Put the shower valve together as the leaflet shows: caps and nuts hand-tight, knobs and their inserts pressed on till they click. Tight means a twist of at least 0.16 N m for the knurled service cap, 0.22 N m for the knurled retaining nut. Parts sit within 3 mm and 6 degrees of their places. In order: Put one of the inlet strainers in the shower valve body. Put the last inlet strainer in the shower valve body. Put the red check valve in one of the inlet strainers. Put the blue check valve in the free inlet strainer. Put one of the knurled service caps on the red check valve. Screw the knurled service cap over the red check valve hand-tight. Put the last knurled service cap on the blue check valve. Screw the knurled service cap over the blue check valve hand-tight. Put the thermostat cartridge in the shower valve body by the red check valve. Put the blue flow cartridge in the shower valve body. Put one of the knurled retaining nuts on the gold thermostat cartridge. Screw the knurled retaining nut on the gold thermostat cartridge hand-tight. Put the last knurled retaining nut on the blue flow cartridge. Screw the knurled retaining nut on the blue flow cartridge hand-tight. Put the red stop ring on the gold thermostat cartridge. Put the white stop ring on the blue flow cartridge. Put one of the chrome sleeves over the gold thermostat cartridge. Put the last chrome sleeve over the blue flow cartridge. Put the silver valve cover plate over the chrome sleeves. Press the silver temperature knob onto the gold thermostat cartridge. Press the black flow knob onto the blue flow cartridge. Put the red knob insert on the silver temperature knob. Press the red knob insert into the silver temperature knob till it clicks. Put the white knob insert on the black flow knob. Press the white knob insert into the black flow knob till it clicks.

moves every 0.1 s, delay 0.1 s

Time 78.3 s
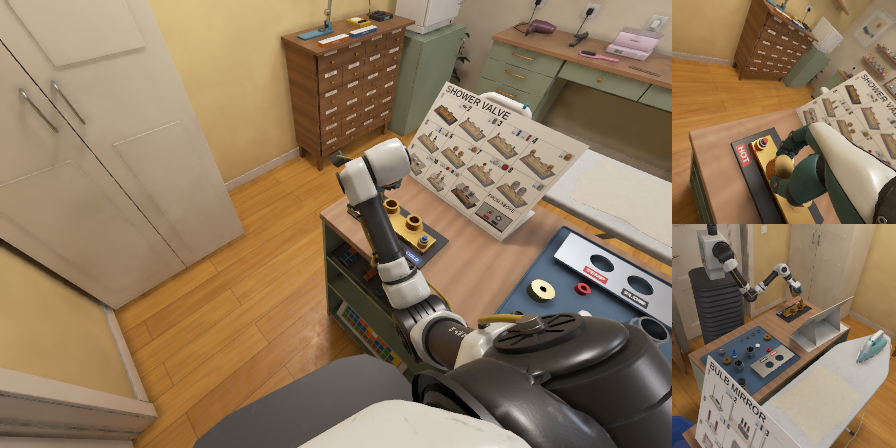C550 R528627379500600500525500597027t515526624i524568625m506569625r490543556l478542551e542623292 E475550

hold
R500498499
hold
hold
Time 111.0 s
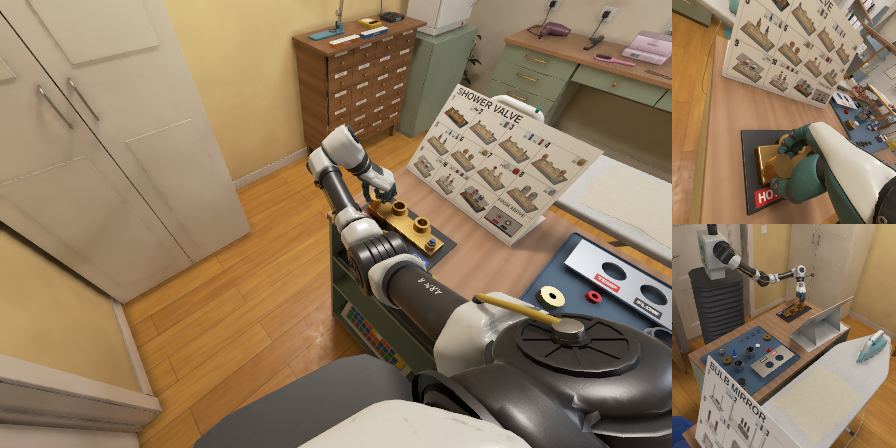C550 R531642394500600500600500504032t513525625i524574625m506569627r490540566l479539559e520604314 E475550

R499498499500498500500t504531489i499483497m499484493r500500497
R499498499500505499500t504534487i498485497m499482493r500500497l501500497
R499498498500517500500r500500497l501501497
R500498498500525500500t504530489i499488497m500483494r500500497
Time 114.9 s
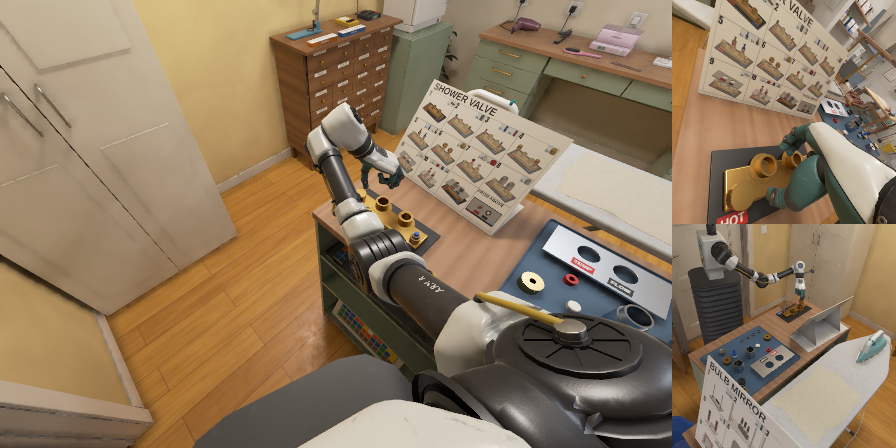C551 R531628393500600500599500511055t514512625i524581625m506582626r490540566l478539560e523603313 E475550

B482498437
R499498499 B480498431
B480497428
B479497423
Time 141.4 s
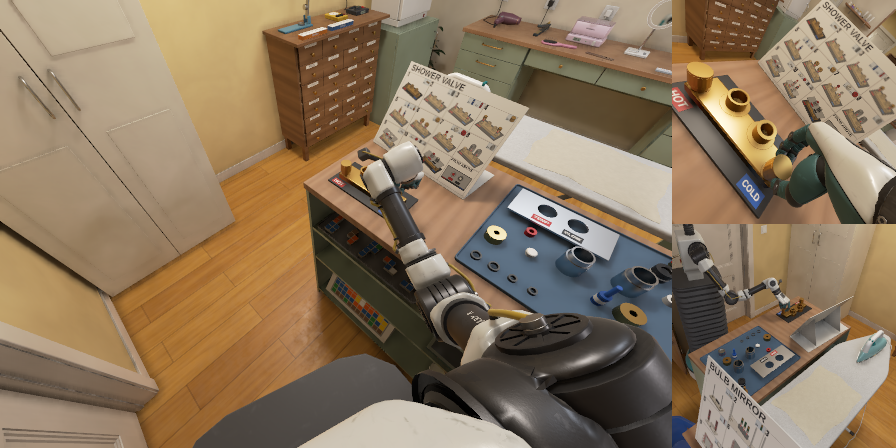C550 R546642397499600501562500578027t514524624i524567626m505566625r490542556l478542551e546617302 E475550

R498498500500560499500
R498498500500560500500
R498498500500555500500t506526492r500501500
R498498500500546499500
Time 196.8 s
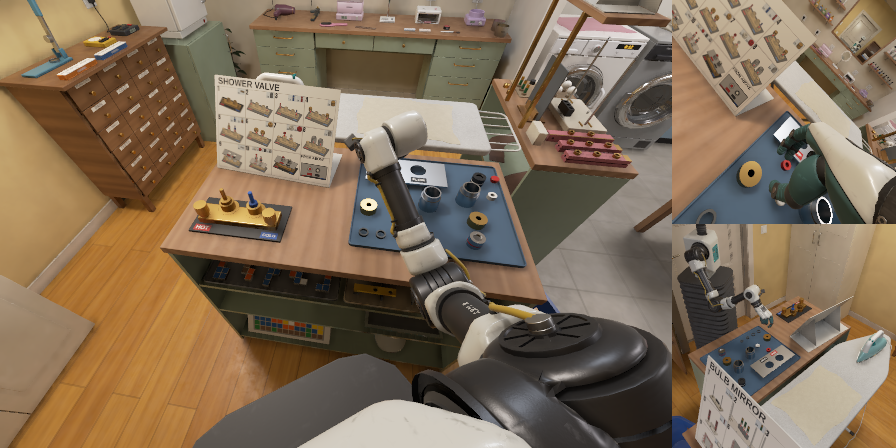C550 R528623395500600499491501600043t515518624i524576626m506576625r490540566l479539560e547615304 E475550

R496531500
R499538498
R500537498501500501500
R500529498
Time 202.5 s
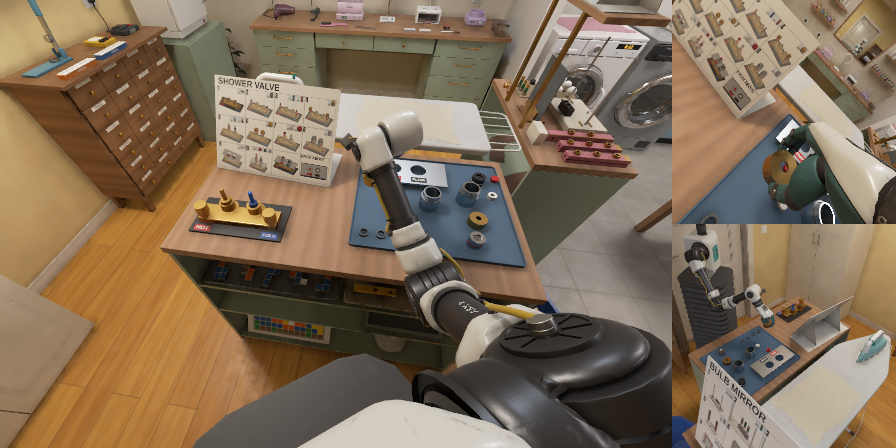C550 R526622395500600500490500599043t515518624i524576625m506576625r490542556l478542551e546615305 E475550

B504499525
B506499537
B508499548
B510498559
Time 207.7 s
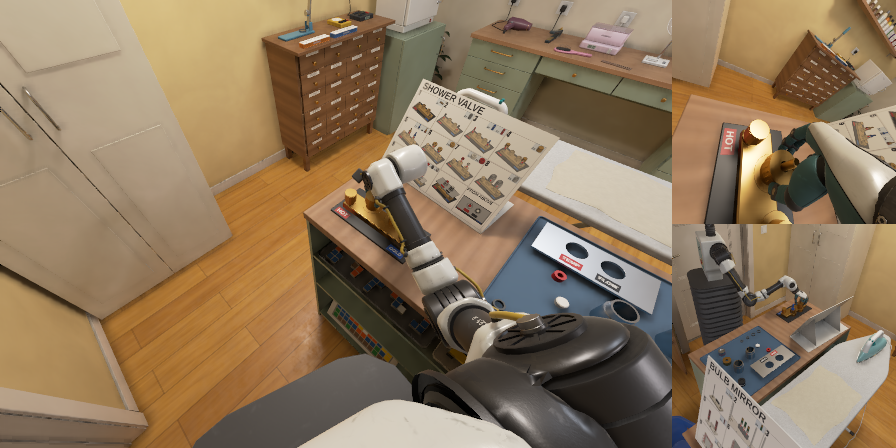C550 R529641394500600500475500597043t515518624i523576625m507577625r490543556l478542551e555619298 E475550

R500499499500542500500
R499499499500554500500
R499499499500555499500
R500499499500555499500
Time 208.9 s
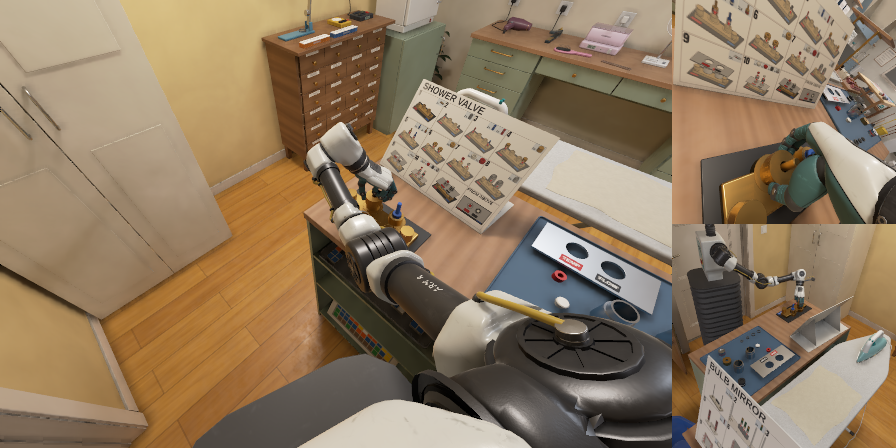C550 R529641394500600500599500488043t515518624i523576625m507576625r490543556l478542551e517596319 E475550

R500498498500525500500
R500498497500513500500
hold
hold
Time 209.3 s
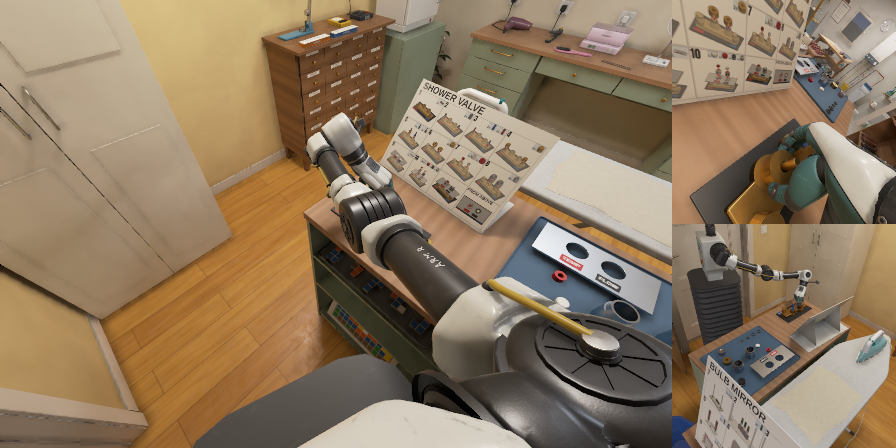C550 R529641394500600500592500460043t515518624i523576625m507576625r490543556l478542551e516586324 E475550

R499499497t502523495i499489498m499489497
R499499497500499500500t500507499i500497499m500497499
R499499497500498500500t500499500i500501500m500501500
R499499497500496500500t499497500i500503500m500503500
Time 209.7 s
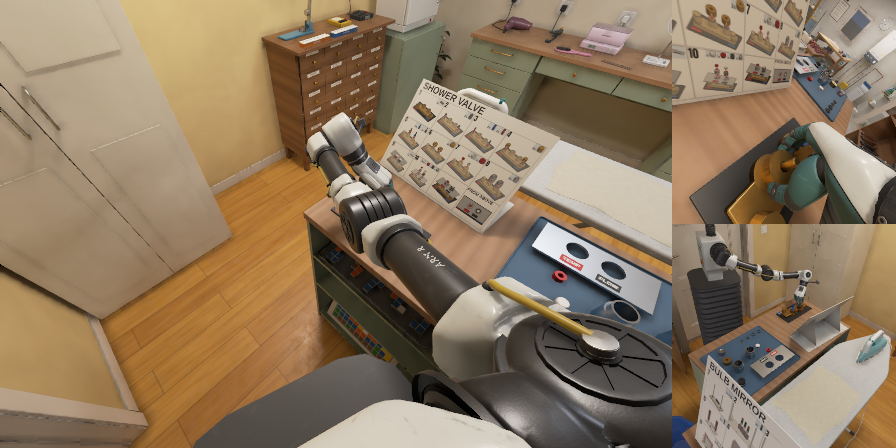C550 R529641394500600500592500461045t516517624i524577625m507577625r490543556l478542551e516587324 E475550

R499499498500486500500t499494500i499505500m500505500r500500501
R499499498500474500500t499491500i499510500m500510500r500499502l500499501
R499498498500467500500t500493500i500508500m500506500r500498506l500498505
R500498498501461500500t500497500i500503500m499502500r500499504l500499504
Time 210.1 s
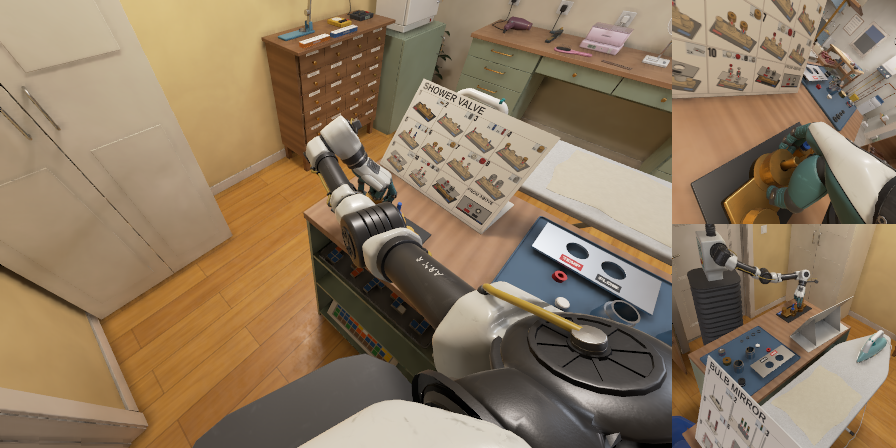C550 R529642394500600500599500483060t515510624i523584625m507585625r490542557l478541551e518599317 E475550

R500498498501453500500i501499500r500499506l501499506
R500499498500445500500t500501500i500498500r500499505
R500498498500441500500r500499505l501499504
R500498499501439500500t500501500r500500502l500500502
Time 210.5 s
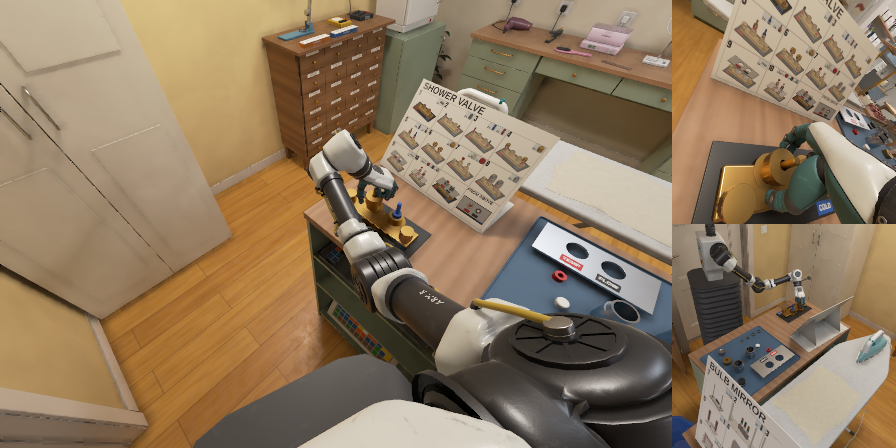C550 R529642394499600499588501547061t515508624i524585625m506585625r490540564l479539558e526614304 E475550

R500498499501440500500r500500501
R500498499501439500500
R500498499501439500500
R500498499500439501500
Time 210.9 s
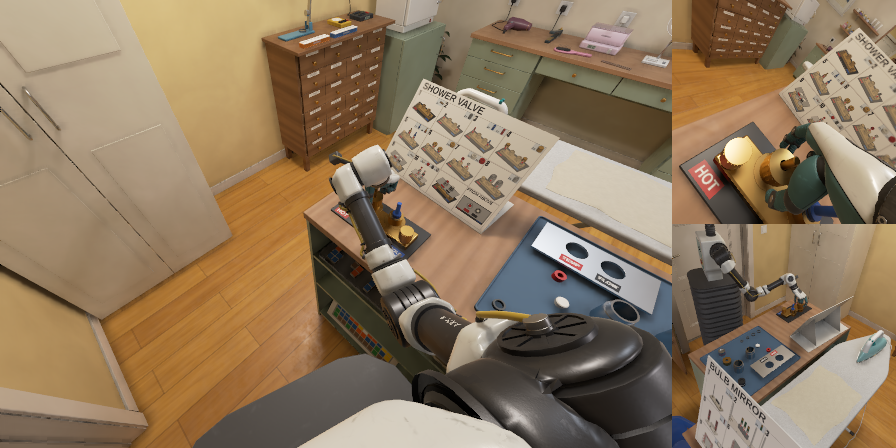C550 R529642394501600500525500597061t515509624i523585625m506585625r490540566l478539559e544621296 E475550

R499497499500441501500
R499497499500442501500
R499497499500443501500
R500498499499444501500
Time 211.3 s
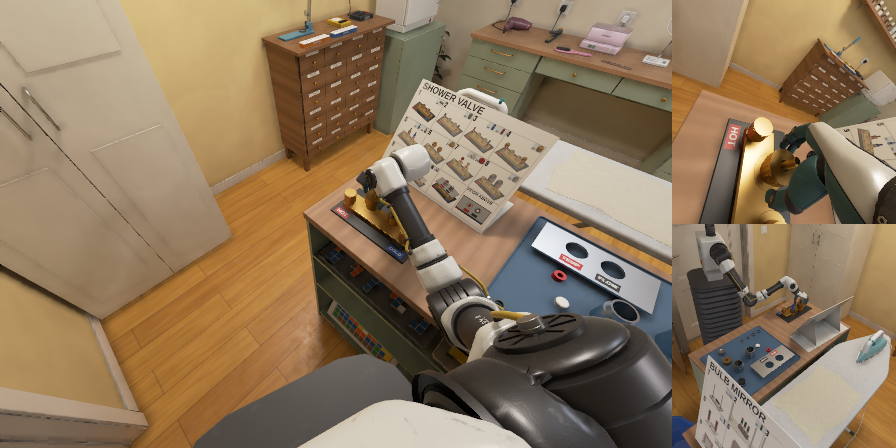C550 R529642394501600500440501580061t515509624i523585625m506585625r490540566l478539559e562615301 E475550

R500497500499445502500
R500497500499447502500t500505500i500495500m500495500
R499496500500463502500t500512500i500488500m500488500
R499497499500483501500t500512500i500488500m500488500
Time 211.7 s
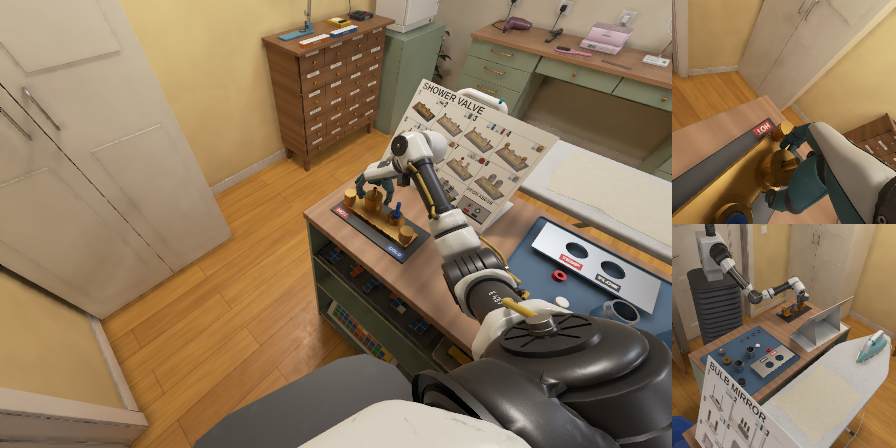C550 R529642394501600500404501529056t515511624i523582625m506582625r490540566l478539559e560605312 E475550

R500498498500495500500t500507500i500493500m500493500
Rt500509499i500498500m500499499r500500499
R500498498499499500500t501521496i499492499m500493497r500500497l501500497
R500498498499501500500t503531492i499487497m500488495
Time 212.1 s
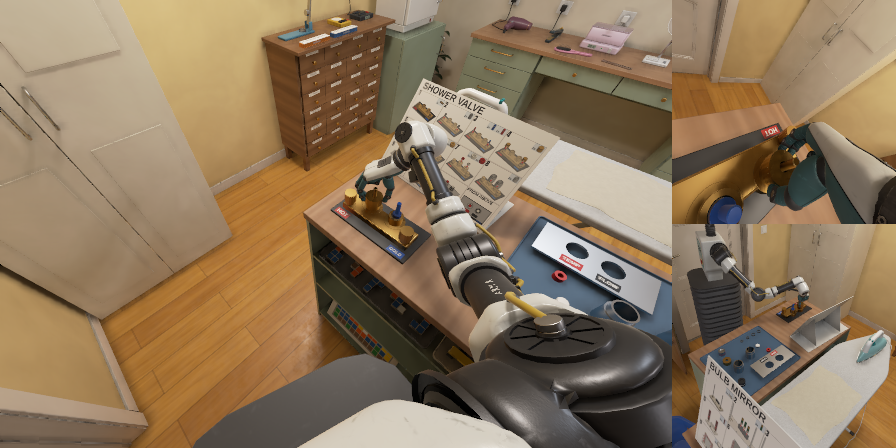C550 R529642394500600500402500521045t515517624i524577626m506577625r490540565l479539559e560604313 E475550

R499498498500517500500t503529493i499486497m500487496r500500497
R499498498500537500500t503531491i498482496m500483495r500500497l501500498
R499498498500550500500l501500498
R499498498500555500500i498483497m500484496r500500497l500500498
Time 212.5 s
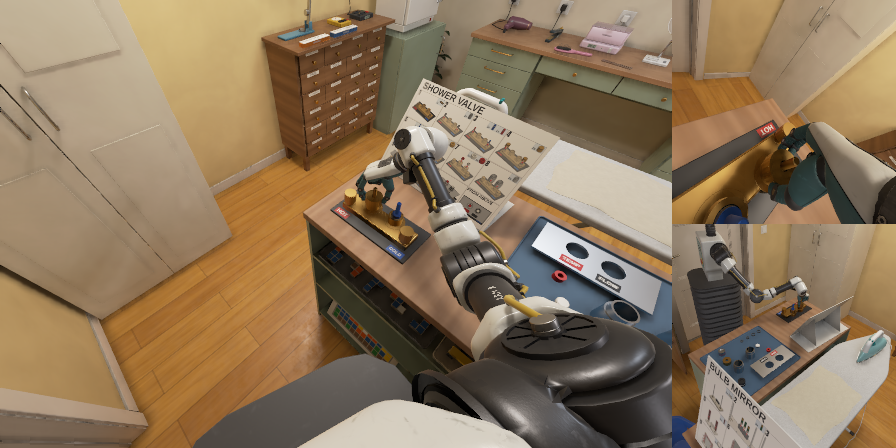C550 R529642393500600499413500549043t514518624i524576625m506576625r490540562l479539556e564610305 E475550

R499498498501557500500r500500497l500500498
R499498499501558500500
R499498499500559499500m500483495r500501498l500501498
R499498499500561499500
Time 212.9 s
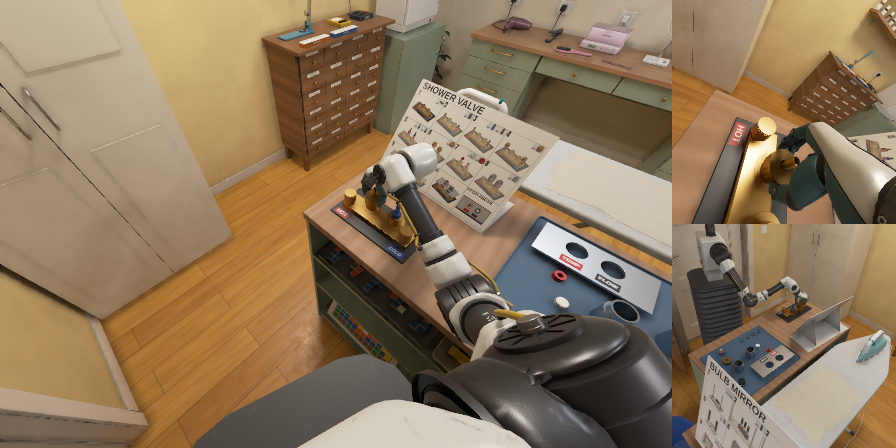C550 R529642394499600500472500596043t514518624i524576626m506577625r490540559l479539553e553619297 E475550

R499499499500562499500
R499499499499562499500t504531491r500501499l500501499
R499498499499562499500
R499498499499563499500
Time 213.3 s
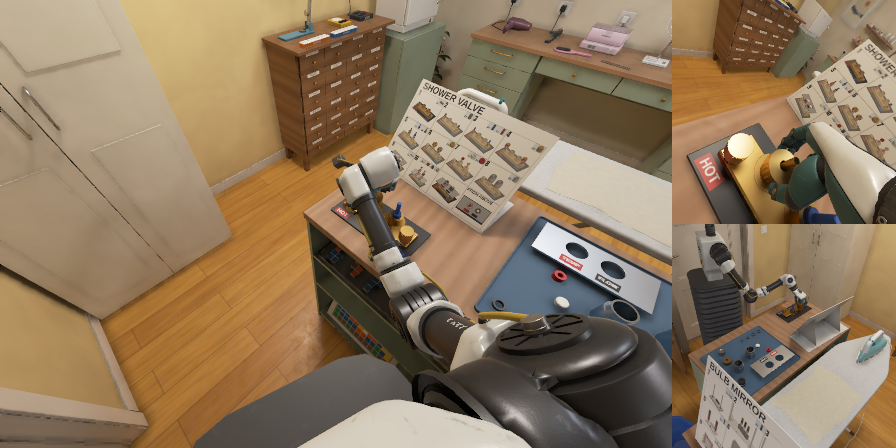C550 R529642394498600500552501586043t515518624i525576626m506576625r490541557l478541552e533619300 E475550

R499499499499561499500t504531491i497483496r499501499l500501499
R499498499499559499500
R499498498499556499500
R499498498499548499500
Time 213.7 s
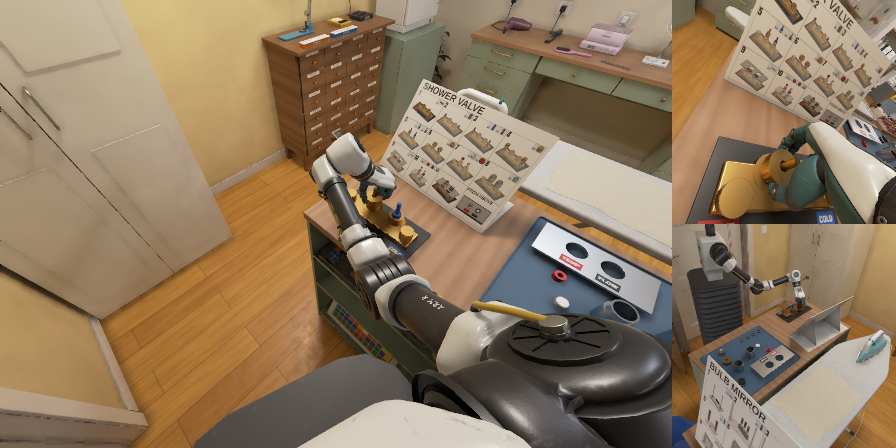C550 R529642394499600501598501521043t515518624i524576625m506576625r490542556l478542551e520606312 E475550

R499498498499539500500
R499498499499535500500
R499498498499528500500
R499498498499516500500
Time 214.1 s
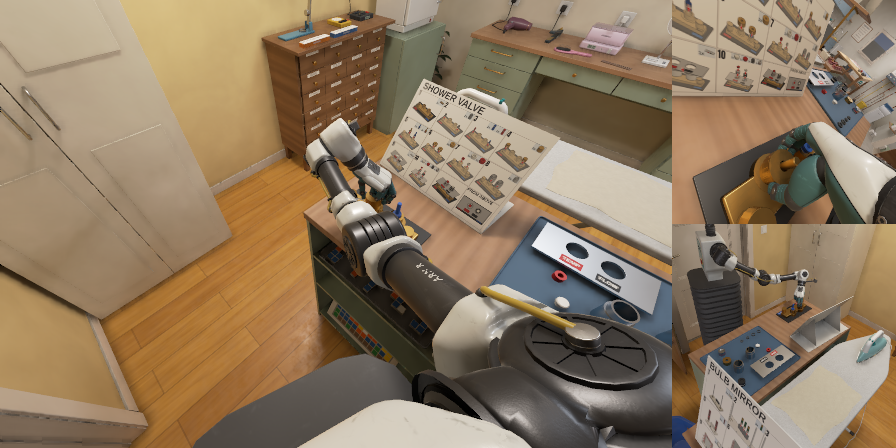C550 R529642394500600500595500468043t515518624i524576625m506576625r490542556l478542551e516589323 E475550

hold
hold
hold
Rt502518497i499490499m500491498r500501500
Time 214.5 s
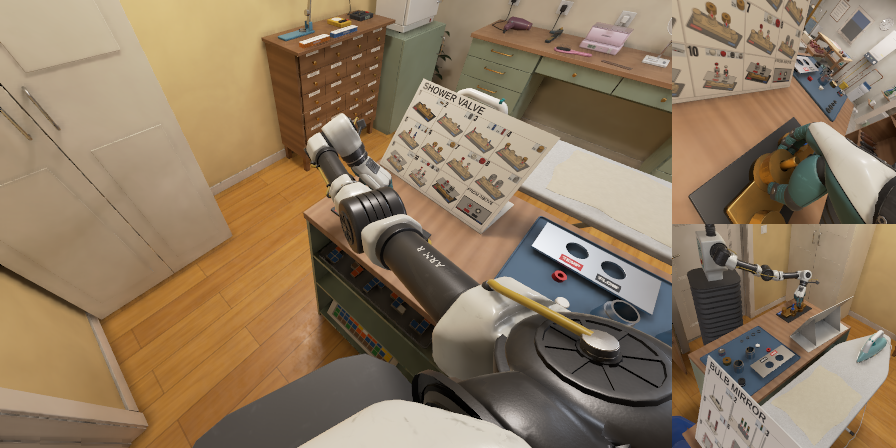C550 R529642394500600500592500461043t516518624i524576625m506576625r490542556l478542551e516586324 E475550

R499498498500499500500t500502500i500499500m500499500r500501500
Rt500498500i500502500m500502500r500499500
R500498499500497500500t500496500i500504500m500504500r500499500
R500498499500486500500t499490500i499509500m500509500r500499502l500499501
R500498499501475500500i499509500m500510500l500498504
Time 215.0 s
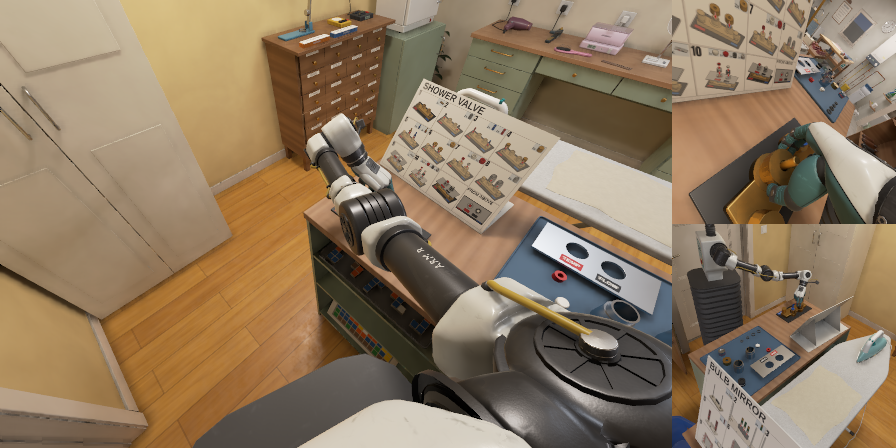C550 R529642394500600500595500467053t516513625i524581626m506581625r490541557l478542551e516589323 E475550

R500499497501468500500t499495500i500504500m500506500r500499506l501497504
R500498497501462500500m501500500r500499504l501499505
R500498498500454500500t500501500i500498500m500497500
R500499498500445500500t500501500r500500502l500500503
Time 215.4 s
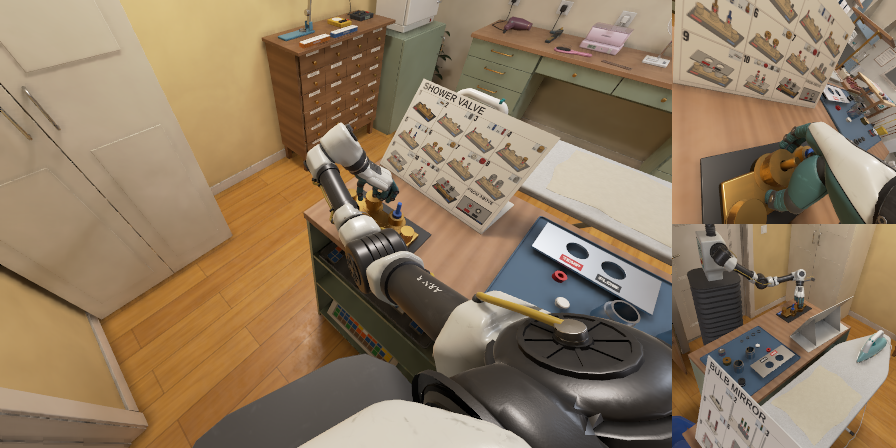C550 R529642394499600500598501517062t515508625i524585626m506585625r490540562l478540556e521606311 E475550

R500498498500441500500m500499500r500500502
R500498498501439500500r500500502l500500502
R500498499501440500500r500500502
R500498499501439500500r500500502l501500501
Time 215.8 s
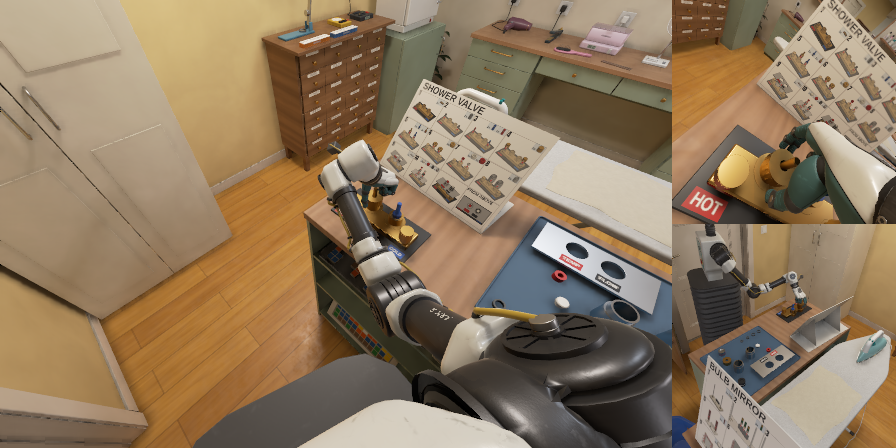C550 R529642394500600499555501583061t515509625i524585626m506584625r490540564l478540559e533619299 E475550

R500498499501439500500r500500502
R500498499501439500500
R499498499500440501500
R499498499500442501500
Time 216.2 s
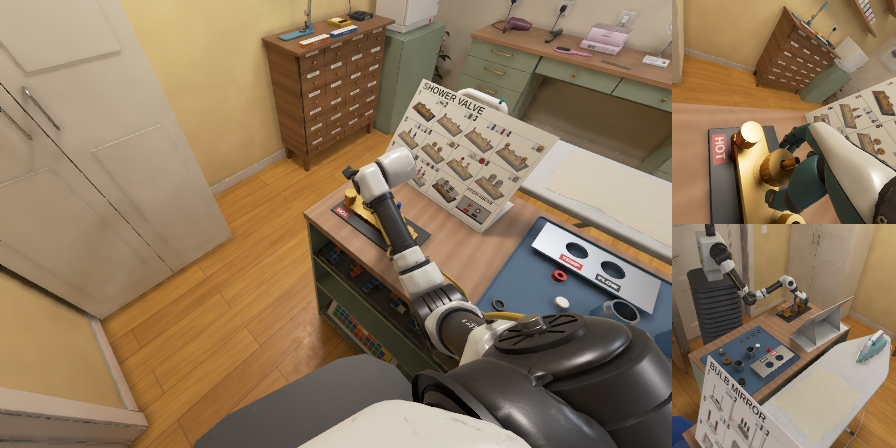C550 R529642394501600500477500597061t515509625i524585626m506584625r490540566l479539559e554619297 E475550

R499497499500443501500
R500497499499445501500
R500497500499444501500
R500497500499446502500t500503500i500497500m500496500
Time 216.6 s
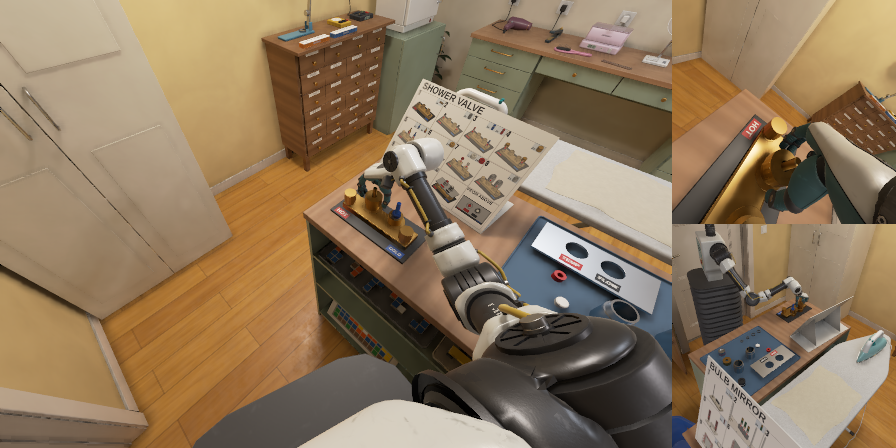C550 R529642394502600500416501554061t515509625i524585626m506584625r490540566l479539559e563610306 E475550

R500497500500461502500t500511500i500489500m500488500
R499496499500480501500t500511500i500489500m500488500
Rt500511500i500489500m500493500
R500497498499498500500t500502499i500498499m500498499
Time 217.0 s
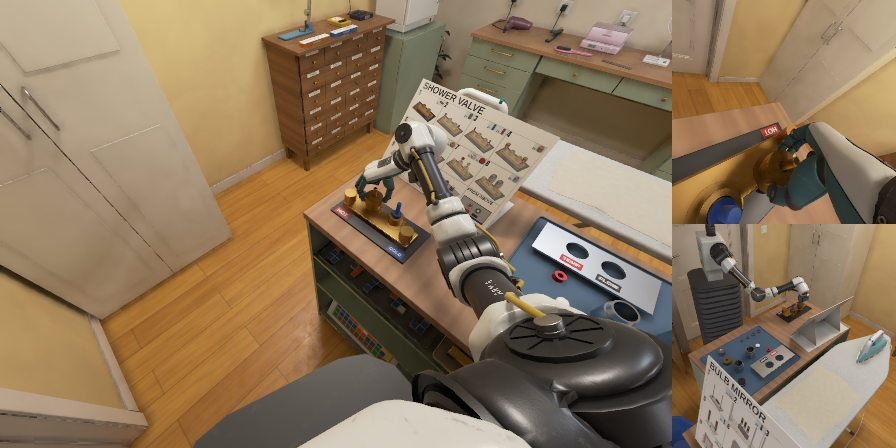C550 R529642394500600501402500521046t515515625i524576626m506576626r490540566l479539559e560604313 E475550

Rt501515497i499494498m500493497r500500498l500500499
R500498498500500500500t502526494i499488497m500487496r500500497l500500497
R500498498500516500500t503531492i498484497m499484495
R500498498500536500500r500500497
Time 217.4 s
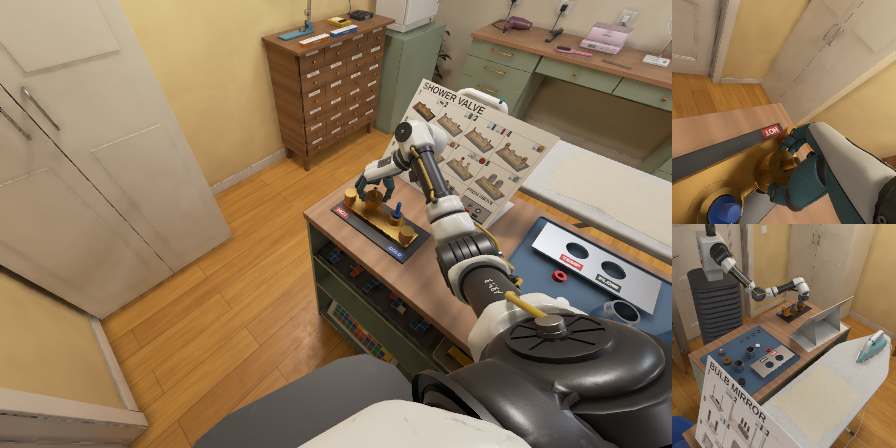C550 R529642394500600500404500527044t515517624i524575625m506576625r490540563l479539557e561605312 E475550

R500498498500549500500t503531492i498483497m499483495r500500497l501501498
R500498498500554500500l501501498
R499498498500556500500m500482495r500500497l501501498
R499498498500558499500l500500498
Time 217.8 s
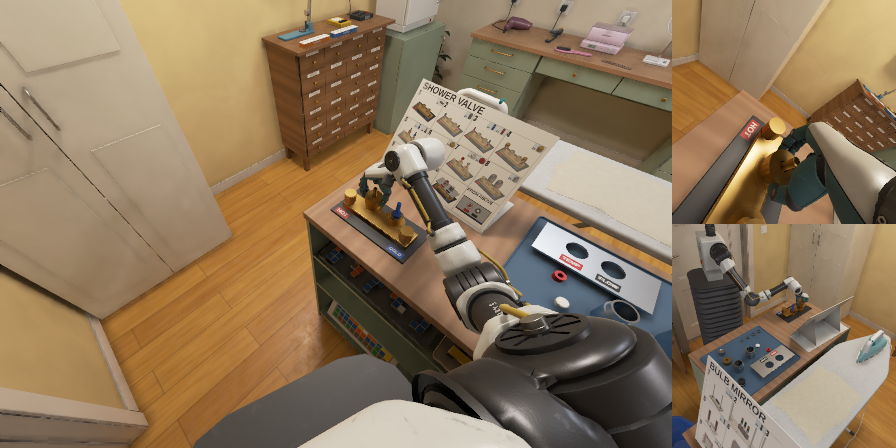C550 R529642394499600499444500583043t515517624i524575625m506576625r490540560l479540555e562615300 E475550

R499498498500558499500r500501497l500500498
R499498498500561499500
R499498498500562499500r500501498l500501498
R499498498499563499500
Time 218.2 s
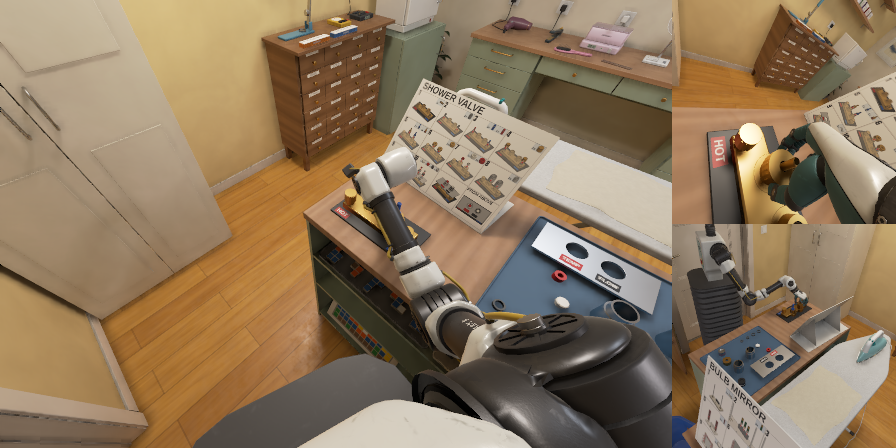C550 R529642394498600500520500598043t515517624i524575626m506576625r490541558l479541552e543621296 E475550

R499498498499563498500
R499498498499563498500r500501499l500501499
R498498498499562499500
R498498498499560499500
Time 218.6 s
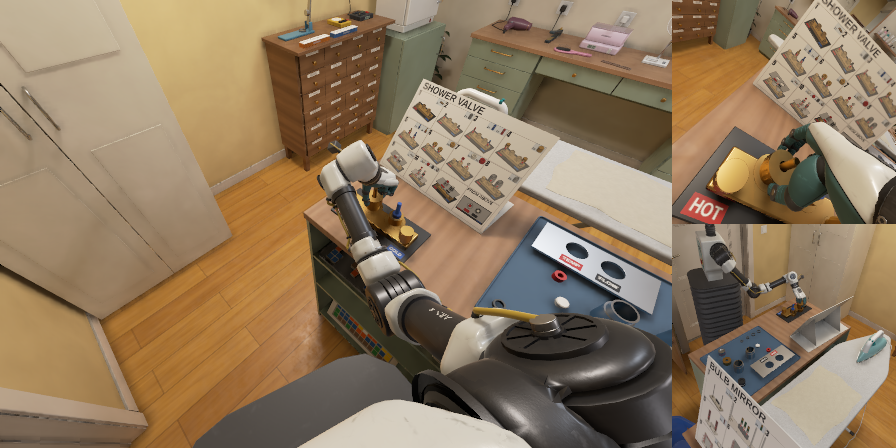C550 R530642394499600501586500550043t515517624i524575626m506575625r490542556l478542551e526614305 E475550

R499498498499556499500t503532491r499501499
R499498498499547499500
R499498499499539500500
R499498499499534501500
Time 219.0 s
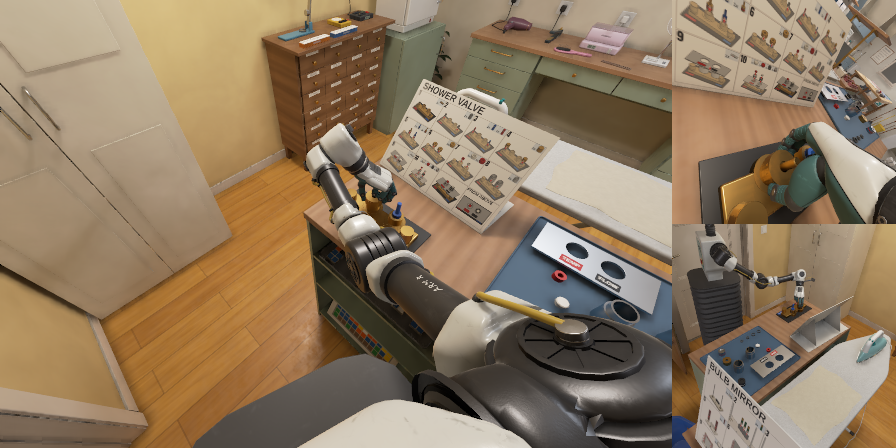C550 R530642394500600501599500486043t515517624i524575626m506575625r490543556l478542551e518598318 E475550

R499498498499529501500
R499498498500518500500
R499498498500507500500
hold
